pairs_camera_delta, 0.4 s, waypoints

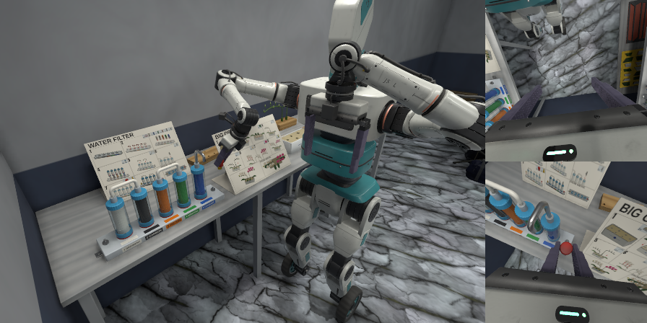R -94 -1 1072, -44 61 66, 52 -42 74, 30. L 235 -8 692, 3 88 48, 66 34 -66, 128. Base. Camera 1516, -2 -88 -48

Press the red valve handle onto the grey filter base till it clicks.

R: position x=+0 y=+39 z=+23 rotation rx=-0.3 ry=+1.3 rz=+0.2 grip=-30 | L: position x=+0 y=-1 z=+0 | base forward=+0 left=+0 turn_left=+0.0
